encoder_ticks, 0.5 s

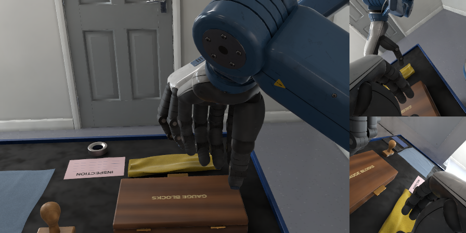R joints 50 9 -61 111 19 -98 59, 650 147 68, 3 8 -100, 98 20 4, 36, tips 21 38 177, 29 95 178, 6 95 178, -18 96 173, -39 99 155. L joints 33 52 -14 107 95 -100 -51, 608 362 131, 0 1 -100, -4 100 1, 36, tips 21 -38 176, 30 -95 178, 6 -95 178, -18 -96 173, -39 -99 155. Torso joints 467. Camera 702 853 453, -1 -90 -43, -100 3 -2
2612,2155,1355,3312,2269,935,2723,36,21,38,177,29,95,178,6,95,178,-18,96,173,-39,99,155,2429,2638,1887,3263,3134,912,1469,36,21,-38,176,30,-95,178,6,-95,178,-18,-96,173,-39,-99,155,467

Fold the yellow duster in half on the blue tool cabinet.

2633,2147,1304,3322,2253,873,2835,36,21,38,177,29,95,178,6,95,178,-18,96,173,-39,99,155,2428,2638,1887,3263,3134,913,1469,36,21,-37,176,30,-95,178,6,-95,178,-18,-96,173,-39,-99,155,467
